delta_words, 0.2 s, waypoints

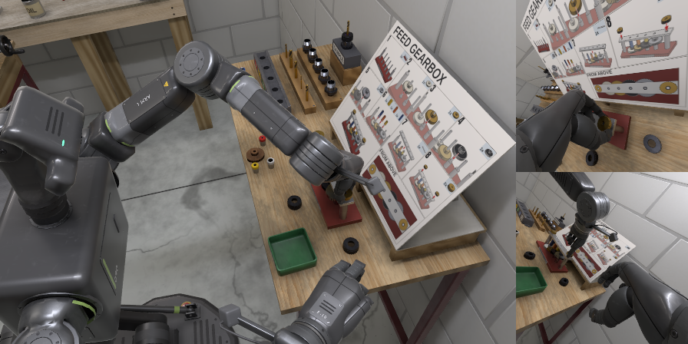R 76 616 272, 32 86 39, 55 -50 67, 51, tips 15 14 124, 23 79 126, 6 79 125, -10 40 66, -21 39 59. L 124 674 524, -1 100 0, -60 0 -80, 12, tips 16 -27 124, 15 -66 125, 6 -44 72, -10 -40 64, -21 -39 58. Base. Camera 782, -8 74 66, 99 10 0

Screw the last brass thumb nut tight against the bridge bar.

R right 0 tipaway 0t500501500i500501499m500499500r500500500l500500499 L right 0 cw 21 close 12t500486496i502515496m500500497r500500497l501499497 B500500500
